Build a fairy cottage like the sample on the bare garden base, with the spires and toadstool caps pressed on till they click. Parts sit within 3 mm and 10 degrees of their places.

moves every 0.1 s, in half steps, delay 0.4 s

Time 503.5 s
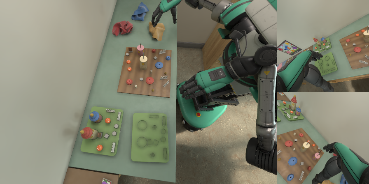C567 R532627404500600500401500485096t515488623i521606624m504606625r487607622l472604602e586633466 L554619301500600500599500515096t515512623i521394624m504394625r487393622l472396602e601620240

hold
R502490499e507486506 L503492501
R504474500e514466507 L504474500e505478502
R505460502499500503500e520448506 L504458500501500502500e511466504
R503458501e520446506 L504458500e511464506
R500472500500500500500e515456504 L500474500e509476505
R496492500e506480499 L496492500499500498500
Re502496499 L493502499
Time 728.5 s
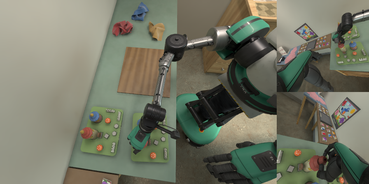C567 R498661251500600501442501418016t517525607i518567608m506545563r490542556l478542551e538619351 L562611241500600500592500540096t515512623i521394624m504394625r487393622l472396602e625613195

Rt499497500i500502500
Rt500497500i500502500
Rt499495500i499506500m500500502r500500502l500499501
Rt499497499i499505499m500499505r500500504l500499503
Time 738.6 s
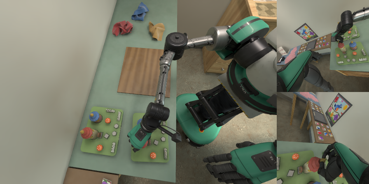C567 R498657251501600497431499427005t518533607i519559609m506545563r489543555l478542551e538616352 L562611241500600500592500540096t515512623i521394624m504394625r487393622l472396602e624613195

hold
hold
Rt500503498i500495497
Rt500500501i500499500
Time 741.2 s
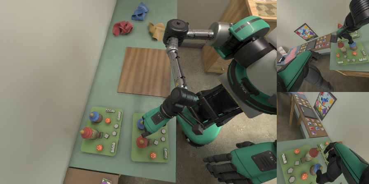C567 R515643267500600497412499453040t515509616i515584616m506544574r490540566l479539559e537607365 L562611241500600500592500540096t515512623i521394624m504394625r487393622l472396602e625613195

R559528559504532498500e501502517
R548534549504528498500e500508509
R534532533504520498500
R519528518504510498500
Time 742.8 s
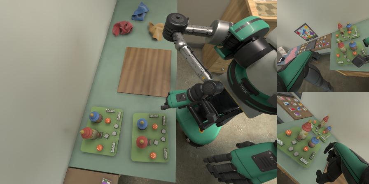C567 R536653289500600500400500493040t515509616i515584616m506544574r490540566l479539559e538609373 L562611241500600500592500540096t515512623i521394624m504394625r487393622l472396602e625613195

hold
hold
hold
hold
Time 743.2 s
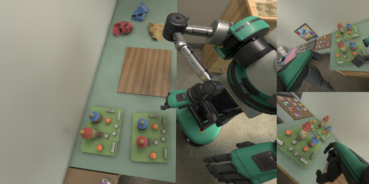C567 R536653289500600500400500493040t515509616i515584616m506544574r490540566l479539559e538609373 L562611241500600500592500540096t515512623i521394624m504394625r487393622l472396602e625613195

done
